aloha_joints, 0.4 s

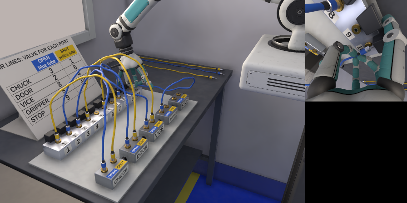R joints 4 65 68 0 64 88, 640 -36 926, -30 2 -95, -3 -100 -1, 4, tips 0 -9 133, 90 -30 144, 6 8 133, -7 9 134, -99 -32 141. Torso joints 840. Base. Camera 54 900 1442, 42 -77 -47, -88 -47 -1
[0.061, 1.142, 1.194, -0.002, 1.114, 1.542, 0.03, 0.000, -0.009, 0.133, 0.090, -0.030, 0.144, 0.006, 0.008, 0.133, -0.007, 0.009, 0.134, -0.099, -0.032, 0.141, 0.840, 0.000, 0.000, 0.000]

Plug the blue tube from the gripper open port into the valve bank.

[0.058, 1.134, 1.191, -0.004, 1.099, 1.548, 0.00, 0.000, -0.005, 0.130, 0.095, -0.031, 0.142, 0.004, 0.004, 0.130, -0.003, 0.005, 0.130, -0.102, -0.033, 0.137, 0.840, 0.000, 0.000, 0.000]
